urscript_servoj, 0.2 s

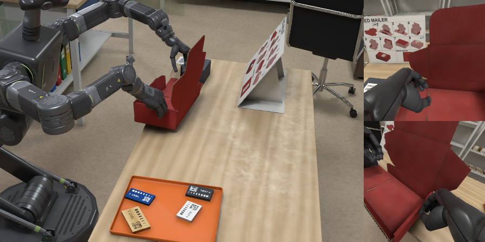R joints 112 45 -94 113 73 -58 75, 533 -77 95, -7 36 -93, 99 12 -3, 0, tips 20 46 119, 20 57 123, 4 64 124, -12 70 122, -28 71 109. L joints 120 54 -100 100 85 -54 76, 603 179 141, 3 -53 -85, -97 -23 11, 20, tips 15 -29 124, 21 -64 125, 4 -64 125, -13 -64 122, -28 -67 110. Torso joints 157. Base. Camera 786 -1613 1017, -8 84 -53, 99 12 4
servoj([1.9614, 0.7933, -1.6380, 1.9688, 1.2774, -1.0066, 1.3064]) # right
rq_move(255) # right
set_thumb([0.020, 0.046, 0.119]) # right
set_index([0.020, 0.057, 0.123]) # right
set_middle([0.004, 0.064, 0.124]) # right
set_ring([-0.012, 0.070, 0.122]) # right
set_little([-0.028, 0.071, 0.109]) # right
servoj([2.0961, 0.9389, -1.7367, 1.7491, 1.4797, -0.9496, 1.3307]) # left
rq_move(202) # left
set_thumb([0.015, -0.029, 0.124]) # left
set_index([0.021, -0.064, 0.125]) # left
set_middle([0.004, -0.064, 0.125]) # left
set_ring([-0.013, -0.064, 0.122]) # left
set_little([-0.028, -0.067, 0.110]) # left
set_torso([0.157])
set_base([0.000, 0.000, 0.0000])

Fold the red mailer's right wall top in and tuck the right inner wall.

servoj([1.8796, 0.7691, -1.6641, 1.9622, 1.1900, -0.9499, 1.3196]) # right
rq_move(190) # right
set_thumb([0.015, 0.026, 0.124]) # right
set_index([0.021, 0.070, 0.126]) # right
set_middle([0.004, 0.068, 0.125]) # right
set_ring([-0.012, 0.068, 0.122]) # right
set_little([-0.028, 0.070, 0.109]) # right
servoj([2.0946, 0.9389, -1.7367, 1.7456, 1.4822, -0.9489, 1.3270]) # left
set_ring([-0.013, -0.064, 0.121]) # left
set_base([0.000, 0.000, 0.0004])
